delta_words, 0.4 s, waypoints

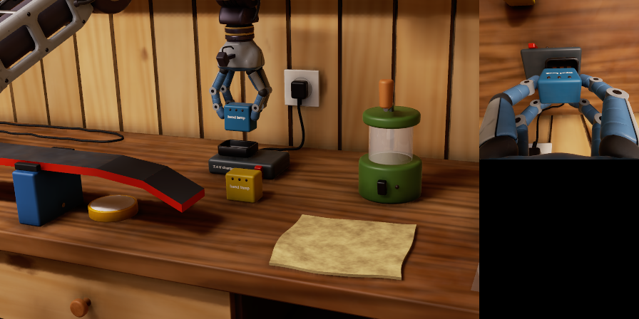R -8 352 1451, 0 100 -1, -91 0 42, 55, tips 18 -35 147, 18 36 147, -18 21 144, -18 -19 144. Base. Camera 1337, -1 30 95, 100 4 0

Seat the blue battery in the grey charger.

R left 7 down 20 near 3 tipaway 2 ccw 1 tipright 1 close 15t500515497i500479496m500495499r500504499 B500500500
